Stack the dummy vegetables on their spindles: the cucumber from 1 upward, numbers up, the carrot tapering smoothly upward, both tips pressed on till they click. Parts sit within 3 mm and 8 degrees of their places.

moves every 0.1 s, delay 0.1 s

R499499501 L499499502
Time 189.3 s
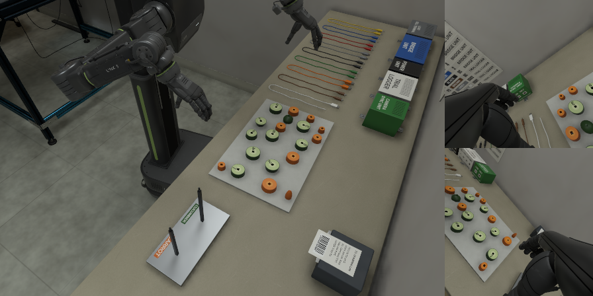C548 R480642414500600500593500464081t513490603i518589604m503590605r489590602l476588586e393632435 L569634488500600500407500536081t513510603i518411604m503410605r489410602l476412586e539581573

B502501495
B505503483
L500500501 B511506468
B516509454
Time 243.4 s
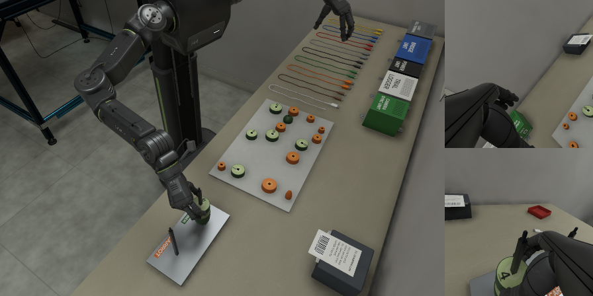C548 R485681359546589507515500401045t513507605i521564605m506565605r491536546l482535542e408637432 L583614471500600500429500570081t513510603i518411604m503410605r489410602l476412586e574576563

hold
hold
hold
hold
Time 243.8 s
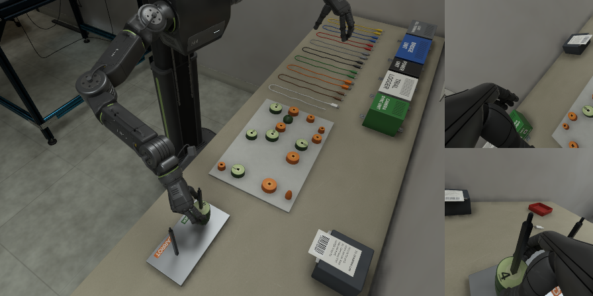C548 R485685359546589507514500401045t512507605i521564605m506565605r491536546l482535542e408639433 L583614470500600500429500570081t513510603i518411604m503410605r489410602l476412586e574576563

R499499501
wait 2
R500499501t501511499i499496499m499495499
Rt500504500i500498500m500498500
Rt500499500i500501500m500501500
Rt500499500i500501500
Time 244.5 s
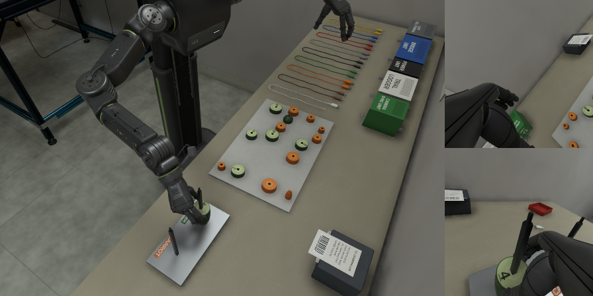C548 R485685359546589507514500401046t513506605i520565605m505565605r491536546l482535542e408639433 L583614471500600500429500570081t513510603i518411604m503410605r489410602l476412586e574576563

Rt500499500i500502500m500502500
Rt500498500i500503500m500503500
Rt500495500i500507500m500508500r500499501l500499501
Rt500492500i500512500m500511500r500499503l501498502
Rt500495500m500509500r500499506l500499503
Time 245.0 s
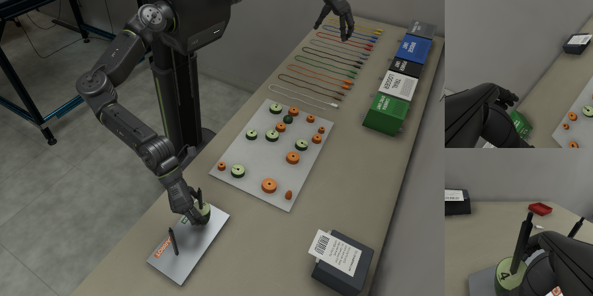C548 R485685359546589507514500401057t513501605i521571605m506571605r492535547l482535543e408639433 L583614470500600500429500570081t513510603i518411604m503410605r489410602l476412586e574576563

Rt499500500l501498504
R500497502t500503500l500499505
R500490502i499500500r500500502
R499480501r500500502
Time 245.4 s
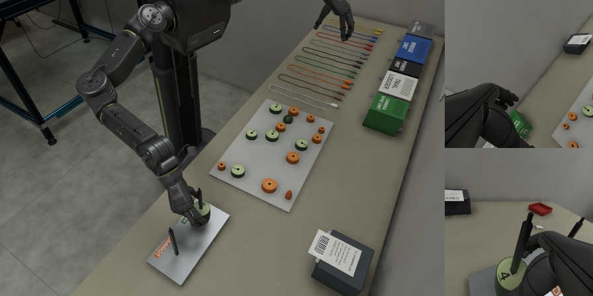C548 R485685359546589507514500401066t512500605i521579605m506578605r492534553l482533548e408639433 L583614470500600500429500570081t513510603i518411604m503410605r489410602l476412586e574576563

R499466501l501500501
R499453501r500500502
R500441502
R501434503
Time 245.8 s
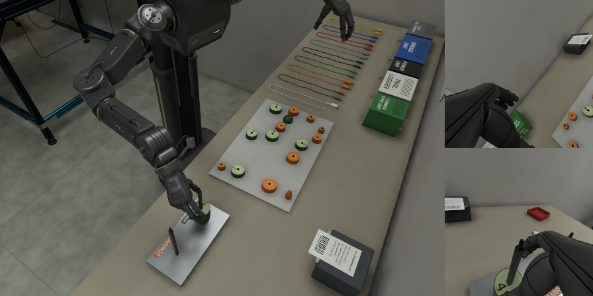C548 R485674358546589507514500401066t513500605i520578605m506578605r492534555l482533550e407636432 L583614470500600500429500570081t513510603i518411604m503410605r489410602l476412586e574576563

R505435510500498500500
R510442521500495500500e501484497
R519460536500491500500
R526477550500486500500
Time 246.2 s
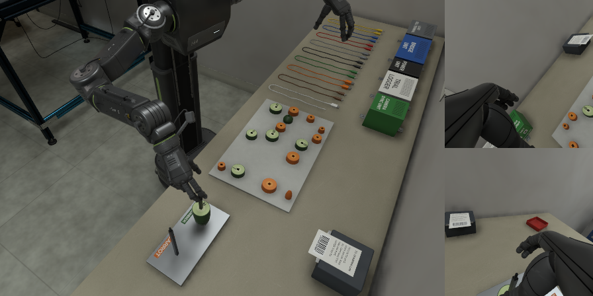C548 R487655362546589508517500401066t513500605i520578605m506578605r492534555l482533550e407632431 L583614470500600500429500570081t513510603i518411604m503410605r489410602l476412586e574576563

R532490559500482500500
R534497563500479500500
R535500564501477500500
R535502564501476500500
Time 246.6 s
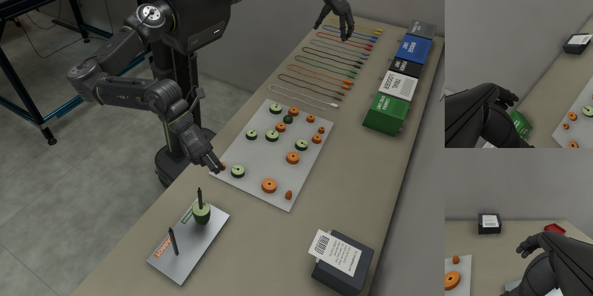C548 R497651380543589516535500406066t513500605i520578605m506578605r492534555l482533550e406630432 L583614471500600500429500570081t513510603i518411604m503410605r489410602l476412586e574575563

R534504562501475500500
R533505561501475499500
R532507559501474499500
R531508557501475499500
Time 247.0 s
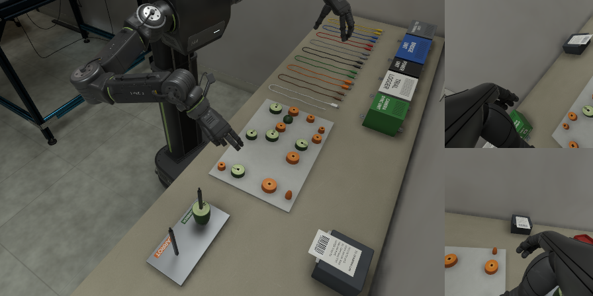C548 R508652399537589527558500419066t513500605i520578605m506578605r492534555l482533550e408631431 L583614471500600500429500570081t513510603i518411604m503410605r489410602l476412586e574575563

R531510556500475500500e520511494
R531512555500475500500e523513494
R530513554500475500500e527514494
R530514553501475500500e530514494
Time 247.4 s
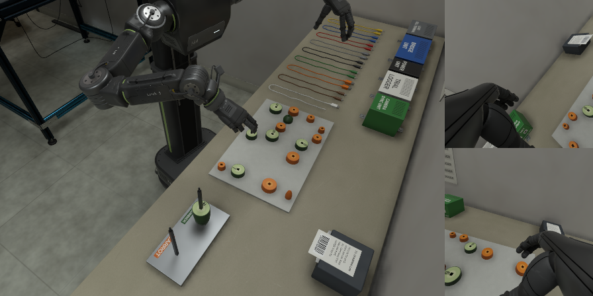C548 R517656416529589536578500438066t513500605i520578605m506578605r492534555l482533550e413635430 L583614471500600500429500570081t513510603i518411604m503410605r489410602l476412586e574575563

R529515552501475500500e532516495
R529516551501475500500
R528518551500475499500
R528519552500475499500
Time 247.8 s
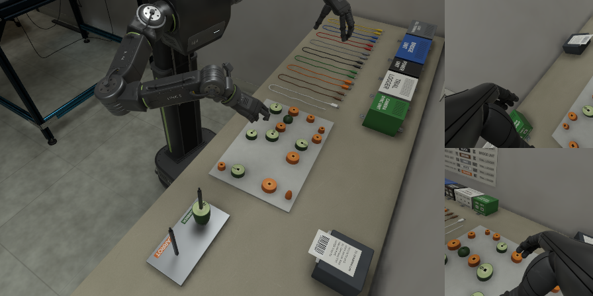C548 R527661433517589543592501461066t513500605i520578605m506578605r492534555l482533550e423640428 L583614471500600500429500570081t513510603i518411604m503410605r489410602l476412586e574575563

R529520553500475499500
R530520554500476500500
R530521555500476500500
R531521557500476500500
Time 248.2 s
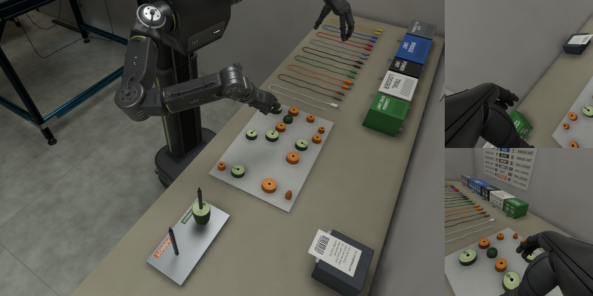C548 R536668449505588546599501488066t513500605i520578605m506578605r492534555l482533550e436646428 L583614471500600500429500570081t513510603i518411604m503410605r489410602l476412586e574575563

R532522559500476500500
R533522560500476499500
R532525560500477499500e554514519
R531529558500479499500
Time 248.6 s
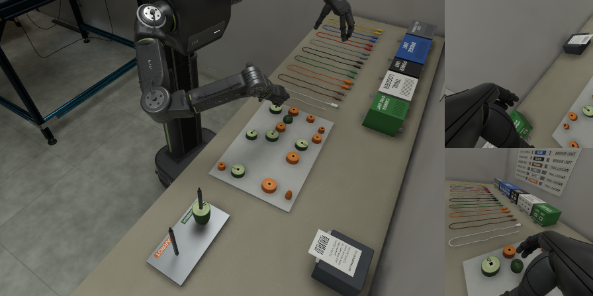C548 R546675467492588546599501515066t513500605i520578605m506578605r492534555l482533550e452652431 L583614471500600500429500570081t513510603i518411604m503410605r489410602l476412586e574575563

R525536548500482500500
R519541536500485500500
R511540522500490499500
R505534512500494499500
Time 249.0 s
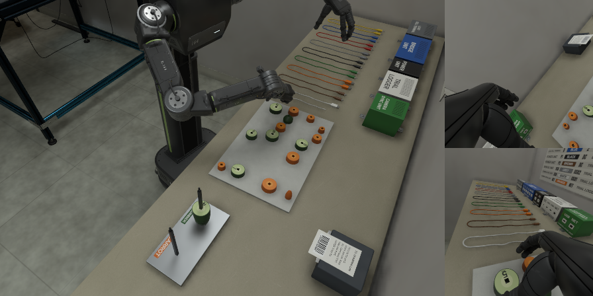C548 R554686482483588544594501535066t513500605i520578605m506578605r492534555l482533550e467657438 L583614471500600500429500570081t513510603i518411604m503410605r489410602l476412586e574575563

R501522505
hold
hold
hold
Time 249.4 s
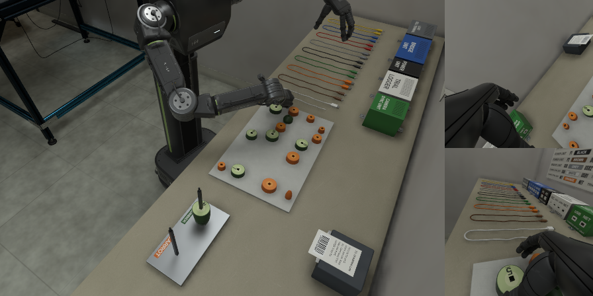C548 R555694484482588544592500538066t513500605i520578605m506578605r492534555l482533550e469660442 L583614471500600500429500570081t513510603i518411604m503410605r489410602l476412586e574575563

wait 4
R498500500
hold
hold
hold
R499508501t500502500i500497500m500497500
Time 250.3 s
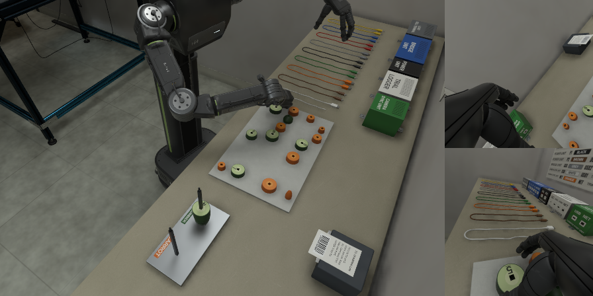C548 R555694484482588544593500538066t513500605i520578605m506578605r492534555l482533550e469661442 L583614471500600500429500570081t513510603i518411604m503410605r489410602l476412586e574575563

R498515501t500504500i500495500m500495500
R498518501t500504500i500495500m500495500
R499516500t500504500i500495500m500495500
R499510500t500504500i500495500m500495500
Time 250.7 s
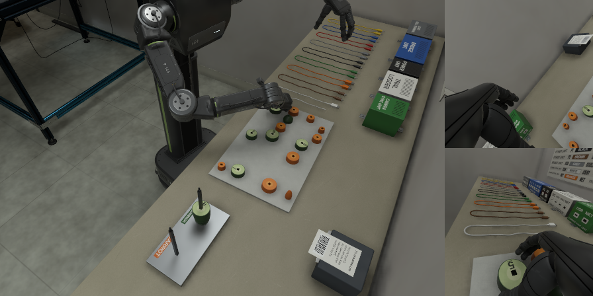C548 R555698484482588544593500538057t513504605i520574605m506573605r492534555l482533550e468662443 L583614471500600500429500570081t513510603i518411604m503410605r489410602l476412586e574575563

Rt500504500i500495500m500495500
Rt500504500i500495500m500495500
Rt500504500i500495500m500495500
Rt500499500i500495500m500498500
Rt500503500i500499500
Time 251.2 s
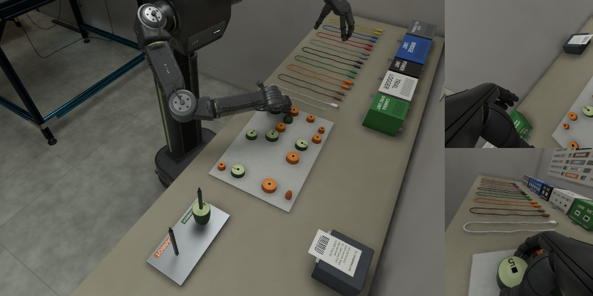C548 R555700484482588544593500538047t513508605i520567605m506567605r492534555l482533550e468663443 L583614471500600500429500570081t513510603i518411604m503410605r489410602l476412586e574575563

Rt500509499i500498500m500497499r500500499l500500499
Rt500515499i500496500m500495499r500500497l500500498
Ri500495500m500494499
Rt501515498i499492499m499492498l501500498
Rm499491498r500500498l501501498
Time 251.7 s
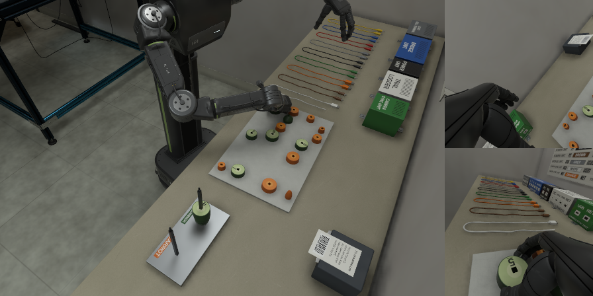C548 R555700483482588544593500538045t513509605i520567606m506567605r492534553l482533548e468663443 L583614471500600500429500570081t513510603i518411604m503410605r489410602l476412586e574575563

R499499501r500500498
R499493501r500500498l500500498
R499485500
R498472499500501500500r500500498l500500498
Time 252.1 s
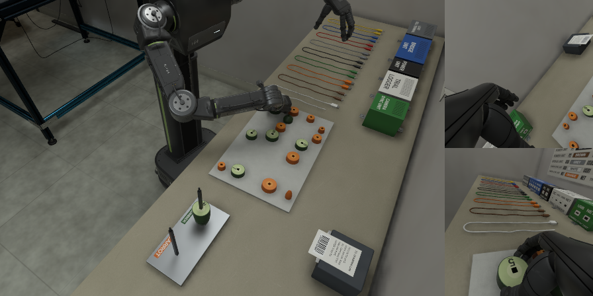C548 R555700484482588544593500538045t513509604i520566605m505566605r492534551l483533546e468663443 L583614471500600500429500570081t513510603i518411604m503410605r489410602l476412586e574575563

R496460495500503500500
R489451484500508500500
R482448471500513500500m500493499r500501498l500501499e475476476
R474454457500517500500e462476473
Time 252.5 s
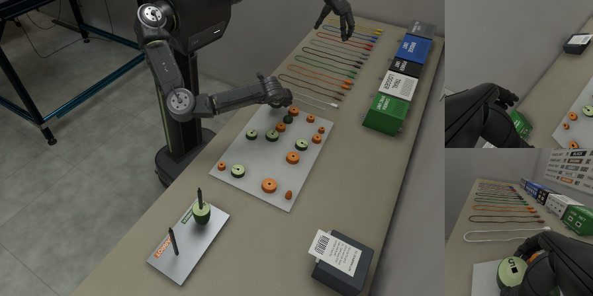C548 R554689482484588544594500535045t513509604i519566605m505566605r492534549l482533544e467659440 L583614471500600500429500570081t513510603i518411604m503410605r489410602l476412586e574575563

R468461447500520500500
R465468441500523500500
R464471439500524500500
R464473440501525500500
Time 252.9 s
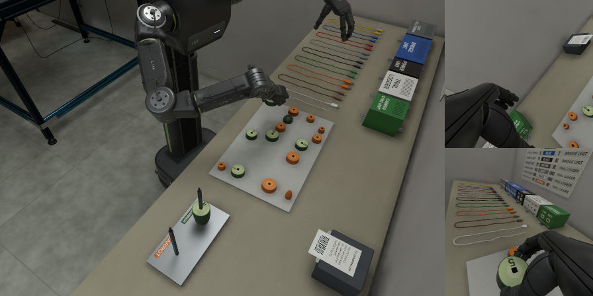C548 R545676466494589546599500514045t513509604i520566605m505566605r492535548l482534543e453652432 L583614471500600500429500570081t513510603i518411604m503410605r489410602l476412586e574575563

R465475442501525500500
R466476443500525501500
R467476445500525501500
R467477446500526500500
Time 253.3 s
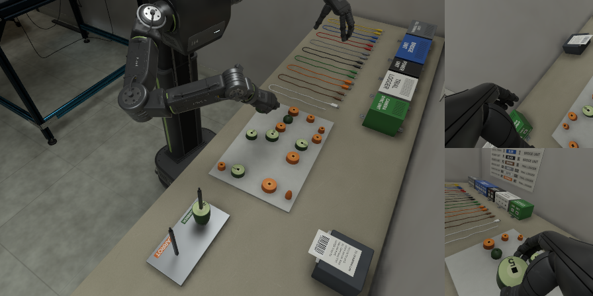C548 R535668447507588547599500486045t513509604i520566605m505566605r492535548l482534543e436647428 L583614471500600500429500570081t513510603i518411604m503410605r489410602l476412586e574575563

R468478447500526500500
R468479447500526500500
R468480448500525500500e466479503
R468482447500525500500
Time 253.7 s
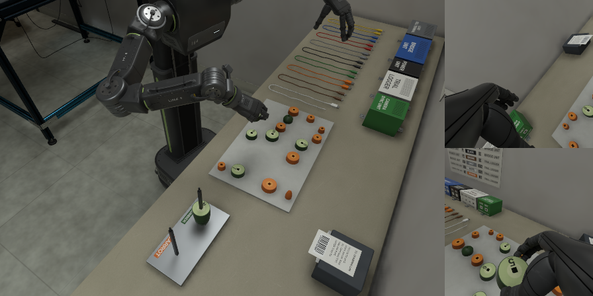C548 R525661430520588543591500459045t513509604i520566605m505566605r492535548l482534543e422641428 L583614471500600500429500570081t513510603i518411604m503410605r489410602l476412586e574576563

R468483446499526500500
R467486445499526500500
R466487445500526500500
R465490443500526500500
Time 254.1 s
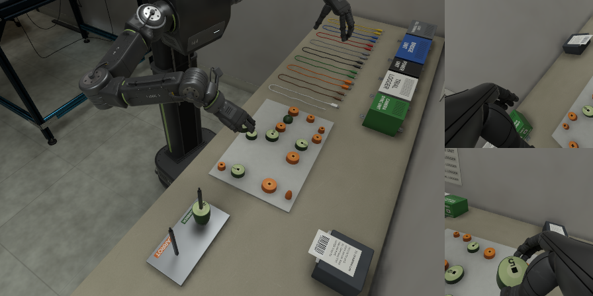C548 R515655412531588536576500435045t513509604i520566605m505566605r492535548l482534543e412634430 L583614471500600500429500570081t513510603i518411604m503410605r489410602l476412586e574576563

R465491442500526500500
R464493439499525501500
R463496438499525501500
R463498436499524501500
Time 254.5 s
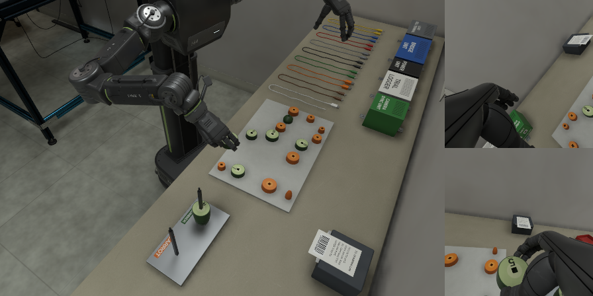C548 R504653393540588526555500416045t513509604i520566605m505566605r492535548l482534543e406631432 L583614471500600500429500570081t513510603i518411604m503410605r489410602l476412586e574576563

R463499437499523500500
R465500440499520500500
R468502446499517500500
R475505458
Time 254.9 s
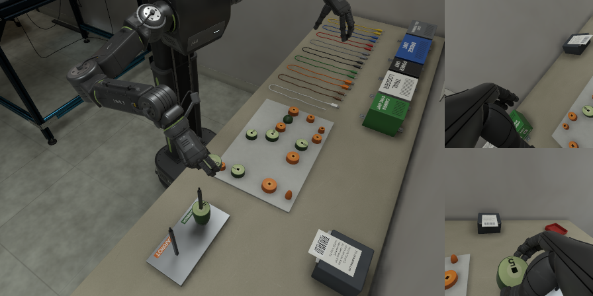C548 R492652372545588515532500405045t513509604i520566605m505566605r492535548l482534543e406630432 L583614470500600500429500570081t513510603i518411604m503410605r489410602l476412586e574576563

R483507471499507501500t500515499m501492498r499501499l500501499e507500497
R491506484
hold
hold
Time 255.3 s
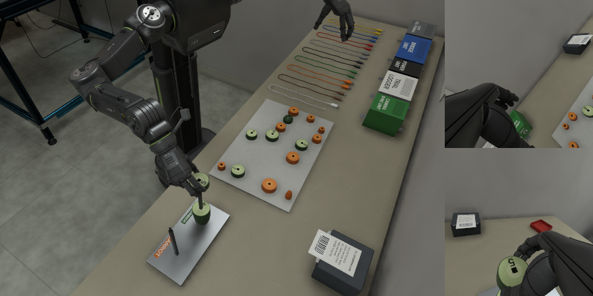C548 R485654360546588511522500403045t512509605i520566605m506566605r491536547l482535542e408631431 L583614470500600500429500570081t513510603i518411604m503410605r489410602l476412586e574576563

R499499501
hold
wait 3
R501498503
hold
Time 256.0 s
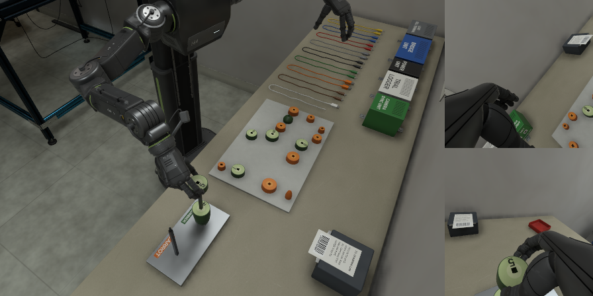C548 R485655359545589510522500402045t512509605i520566605m506566605r491536547l482535542e408630431 L583614470500600500429500570081t513510603i518411604m503410605r489410602l476412586e574576563

R501498503
hold
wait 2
R500500501500499501500
R501501500
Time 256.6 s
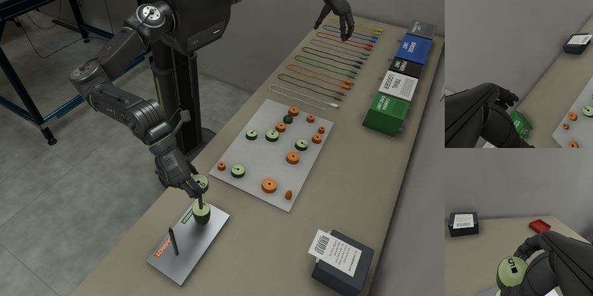C548 R485655360545589510522500402045t512509605i520566605m506566605r491536547l482535542e408630431 L583614470500600500429500570081t513510603i518411604m503410605r489410602l476412586e574576563

R501505500t502515498
R500509501
R500511501
R499513501
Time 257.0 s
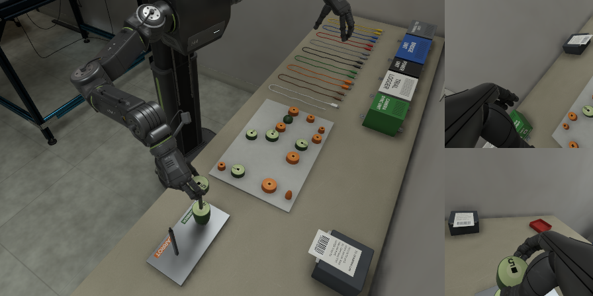C548 R486656359545589511523500403045t513509605i520566605m506566605r491536547l482535542e408631431 L583614470500600500429500570081t513510603i518411604m503410605r489410602l476412586e574576563

R500516501
R500522502
R500531502
R500539502
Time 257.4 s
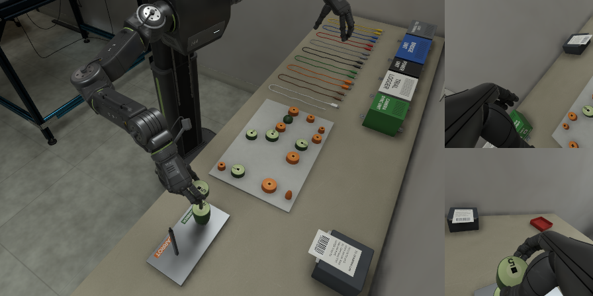C548 R485661359545589510523500403045t513509605i520566605m506566605r491536547l482535542e408632431 L583614471500600500429500570081t513510603i518411604m503410605r489410602l476412586e574576563

R500542502
R500540502
R500532502
R500523502
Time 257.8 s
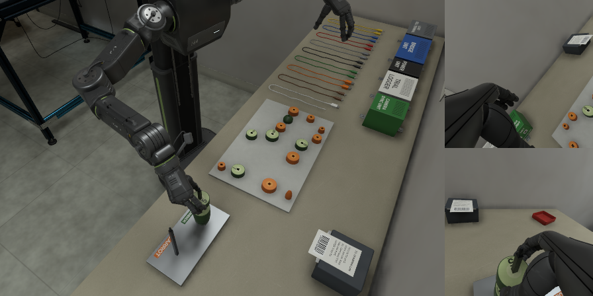C548 R485674359545589511523500403045t513509604i520566605m506566605r491536547l482535542e408636432 L583614470500600500429500570081t513510603i518411604m503410605r489410602l476412586e574576563

R500513502
hold
hold
hold
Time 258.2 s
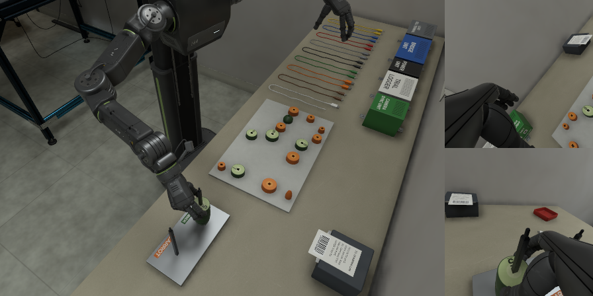C548 R485680359545589510523500403045t513509604i520566605m506566605r491536547l482535542e408637432 L583614470500600500429500570081t513510603i518411604m503410605r489410602l476412586e574576563

hold
Rt500512499i500494499m499495499
Rt500504500i500498500m500498500
Rt500499500i500501500m500501500
Rt500499500i500501500
Rt500498500i500502500m500502500
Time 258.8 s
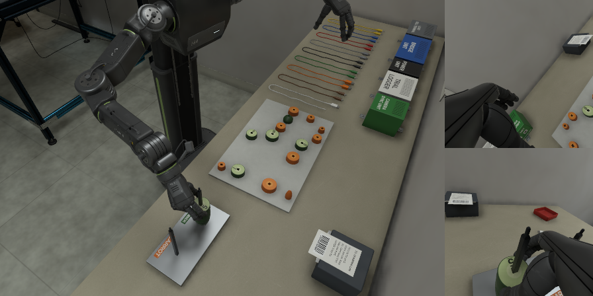C548 R485681359545589510523500403047t513508605i520567605m506567605r491536547l482535542e408638432 L583614470500600500429500570081t513510603i518411604m503410605r489410602l476412586e574576563

Rt500498500i500502500m500502500
Rt500495500i500507500m500507500r500499501l500500501
Rt500493500i500509500m500509500r501498503l501498502
Rt500495500r500499505l500499503
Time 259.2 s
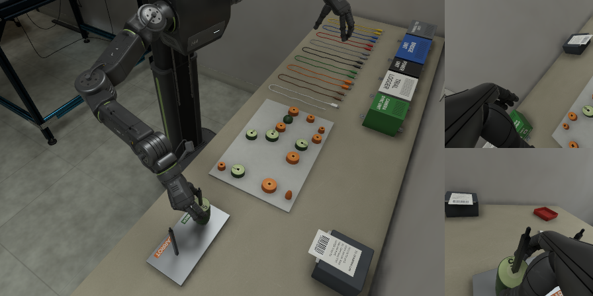C548 R485681359545589510523500403053t513505605i520570605m506570605r491535547l482535542e408638432 L583614471500600500429500570081t513510603i518411604m503410605r489410602l476412586e574576563

Rt500498500i500504500l500499505
R500497501r500500502l500499504
R500490501r500500502l500500503
R500480502
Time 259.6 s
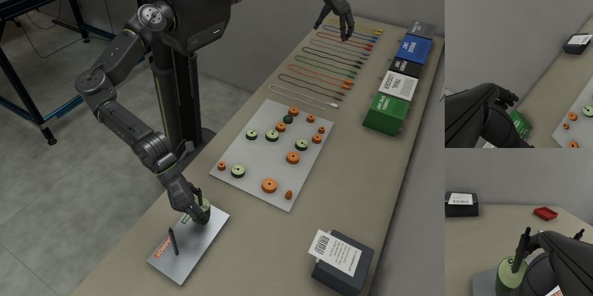C548 R485681359545589510523500403065t513500605i520578605m506577605r491534552l482533547e408638432 L583614470500600500429500570081t513510603i518411604m503410605r489410602l476412586e574576563

R500465502r500500502l501500501
R499451502r500500502
R500439502
R502434505500499500500l500500501
